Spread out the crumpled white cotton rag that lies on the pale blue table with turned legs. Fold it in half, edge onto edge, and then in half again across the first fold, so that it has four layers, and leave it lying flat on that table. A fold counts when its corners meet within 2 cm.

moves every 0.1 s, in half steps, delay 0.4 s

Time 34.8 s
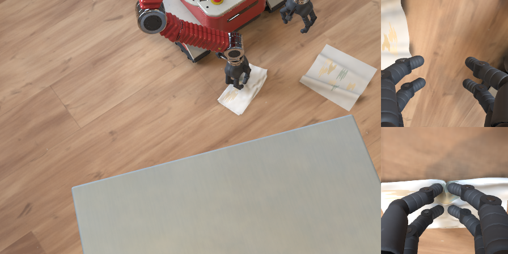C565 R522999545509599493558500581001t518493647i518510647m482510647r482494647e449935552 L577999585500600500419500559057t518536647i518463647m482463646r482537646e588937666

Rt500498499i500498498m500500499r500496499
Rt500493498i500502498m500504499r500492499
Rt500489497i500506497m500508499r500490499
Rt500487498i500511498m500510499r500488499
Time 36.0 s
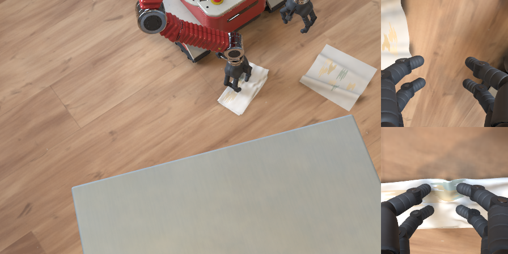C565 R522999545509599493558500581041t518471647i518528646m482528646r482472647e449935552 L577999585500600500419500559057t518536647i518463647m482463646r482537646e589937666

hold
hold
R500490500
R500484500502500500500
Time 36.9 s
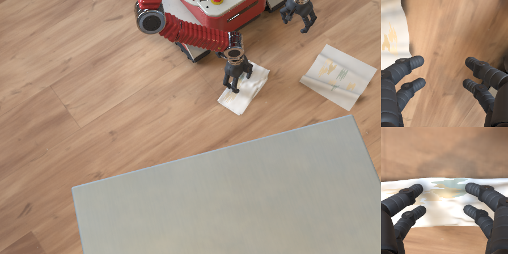C565 R522999544505600496557500582058t518463647i518537646m482537646r482463647e449934551 L577999585500600500419500559057t518536647i518463647m482463646r482537646e588937666

R500506500
hold
hold
Rt500503500i500497500m500497500r500503500
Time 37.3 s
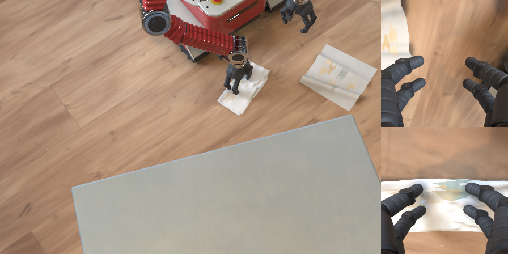C565 R522999544502600499556500583058t518463647i518537646m482537646r482463647e453935550 L577999585500600500419500559057t518536647i518463647m482463646r482537646e588937666

Rt500505500i500495500m500495500r500505500
Rt500505500
R500500500t500505500i500495500m500495500r500505500
Rt500505500i500495500m500495500r500505500
Rt500505500m500495500r500505500
Rt500505500i500495500m500495500r500505500
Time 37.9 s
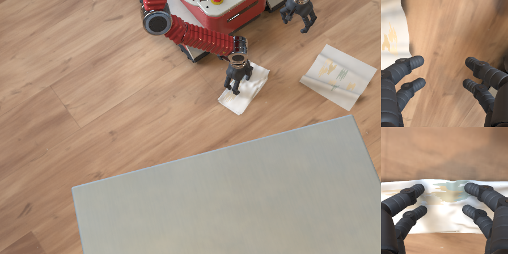C565 R522999544502600499556500583052t518466647i518534646m482533646r482466647e453935550 L577999585500600500419500559057t518536647i518463647m482463646r482537646e588937666

Rt500506500i500495500m500495500r500505500
Rt500506500m500495500r500505500
Rt500506500i500495500m500495500r500505500
Rt500506500i500495500m500495500r500505500
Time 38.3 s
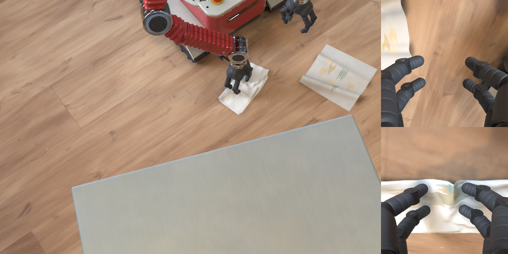C565 R522999544502600499556500583044t518471647i518531646m482528646r482471647e454935550 L577999585500600500419500559057t518536647i518463647m482463646r482537646e588937666

Rt500506500m500495500r500505500
Rt500506500i500496500m500495500r500505500
Rt500506499i500496500m500495500r500505500
Rt500506499i500496500m500495500r500506500
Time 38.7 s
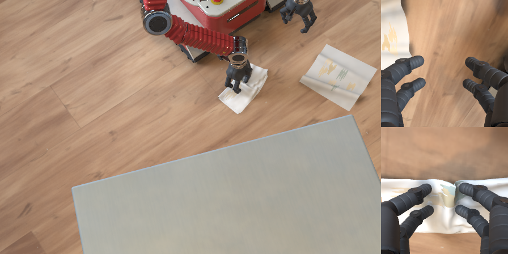C565 R522999544502600499556500583033t518477647i518526646m482522646r482477647e454935550 L577999585500600500419500559057t518536647i518463647m482463646r482537646e588937666

Rt500506500i500496500m500495500r500506500
Rt500505500i500496500m500495500r500506500
Rt500505500i500496500m500495500r500506500
Rt500506500i500496501m500495500r500506500
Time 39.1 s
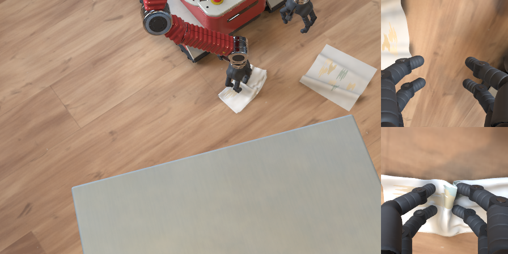C565 R522999544502600499556500583024t518482647i518523646m482517647r482482647e454935550 L577999585500600500419500559057t518536647i518463647m482463646r482537646e588937666

Ri500496501m500495500r500506500
Rt500505500i500495500m500495500r500506500
Rt500506500i500494500m500494500r500506500
Rt500506499i500494499m500494499r500507499
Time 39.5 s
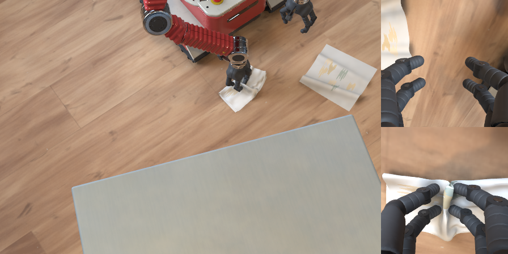C565 R522999544502600499556500583013t518489647i518518647m482511647r482489647e454935550 L577999585500600500419500559057t518536647i518463647m482463646r482537646e588937666

Rt500506500i500494500m500493499r500508499
Rt500506500i500494500m500497499r500504499
Rr500503498
Rt500504499i500496499m500494498r500506498
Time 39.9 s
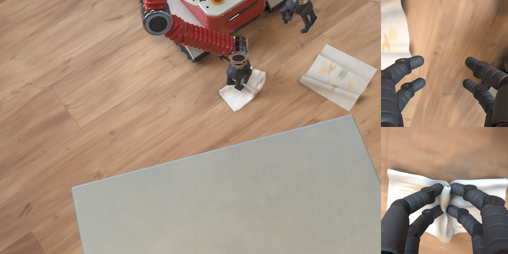C565 R522999544502600499556500583003t518494647i518514647m482509648r482493648e454935550 L577999585500600500419500559057t518536647i518463647m482463646r482537646e588937666

Rt500507496i500490496m500488495r500512495
Rt500511494i500485494m500483493r500517493
Rt500512494i500483493m500481492r500519491
R498502500
hold
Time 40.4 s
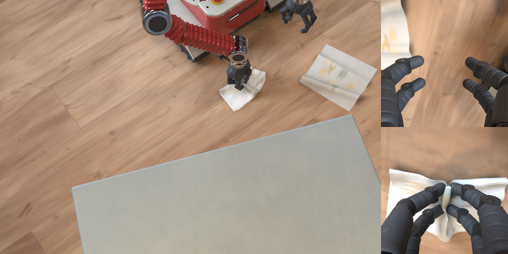C565 R522999544502600499556500583002t518496648i518513648m482509648r482493648e453935550 L577999585500600500419500559057t518536647i518463647m482463646r482537646e588937666

hold
R498500500
R498486500
R500468498
R504450498
R504440498
R504432498
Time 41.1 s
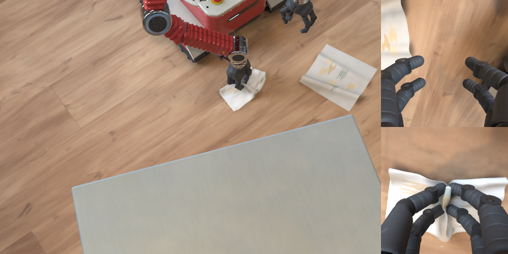C565 R522999544502600499556500583001t518496647i518513647m482509648r482493648e453935550 L577999585500600500419500559057t518536647i518463647m482463646r482537646e588937666

R504430498
R504432498
R504432498
R504438498
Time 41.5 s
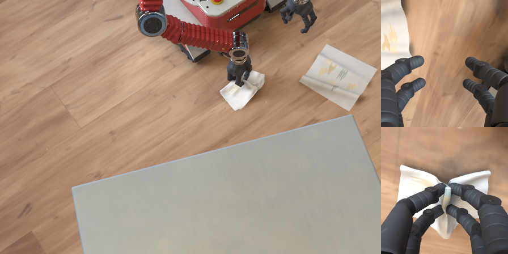C565 R523999544502600499556500583001t518496647i518513647m482509648r482493648e448932546 L577999585500600500419500559057t518536647i518463647m482463646r482537646e589937666

R502448498
R502470500
hold
hold
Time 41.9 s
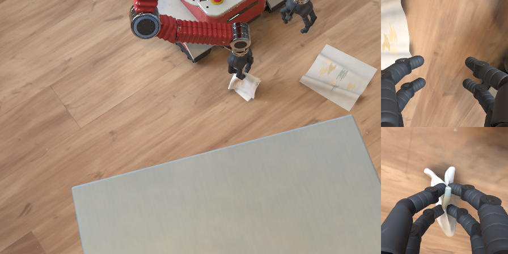C565 R524999543502600498556500583001t518496647i518513647m482509648r482493648e444930543 L577999585500600500419500559057t518536647i518463647m482463646r482537646e589937666

R500498500
hold
hold
hold
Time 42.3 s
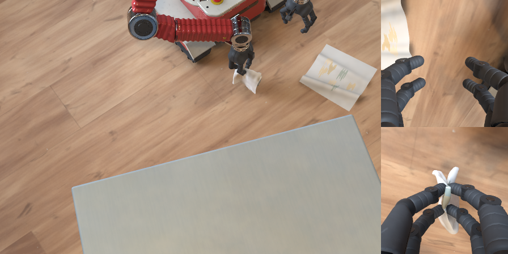C565 R524999543502600499556500583001t518496647i518513647m482509648r482493648e443929542 L577999585500600500419500559057t518536647i518463647m482463646r482537646e588937666

hold
hold
hold
hold
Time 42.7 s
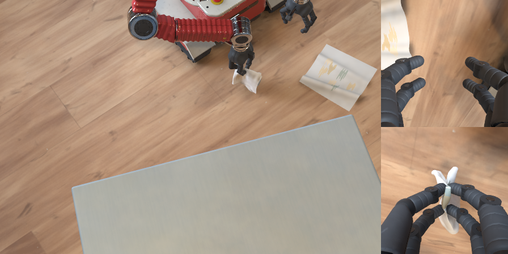C565 R524999543502600499556500583001t518496647i518513647m482509648r482493648e443929542 L577999585500600500419500559057t518536647i518463647m482463646r482537646e588937666

hold
hold
hold
hold
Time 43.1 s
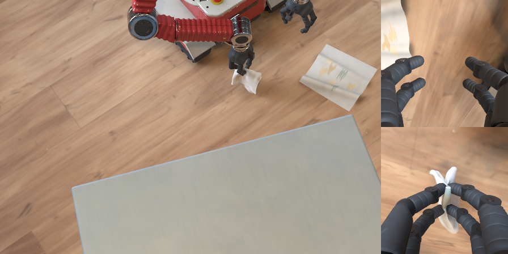C565 R524999543502600499556500583001t518496647i518513647m482509648r482493648e443929542 L577999585500600500419500559057t518536647i518463647m482463646r482537646e588937666

hold
hold
hold
hold
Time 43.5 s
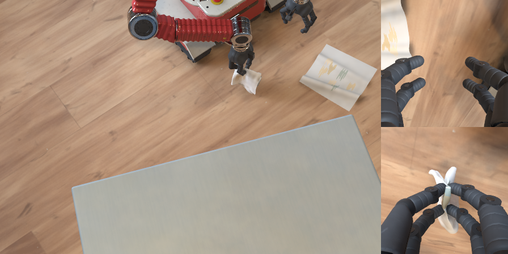C565 R524999543502600499556500583001t518496647i518513647m482509648r482493648e443929542 L577999585500600500419500559057t518536647i518463647m482463646r482537646e588937666

hold
hold
hold
hold
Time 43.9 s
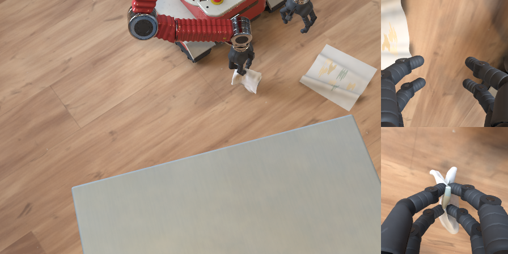C565 R524999543502600499556500583001t518496647i518513647m482509648r482493648e443929542 L577999585500600500419500559057t518536647i518463647m482463646r482537646e588937666

R496464484494496502500
R489432466486492502500
R487412454482490502500
R485410452482488504500
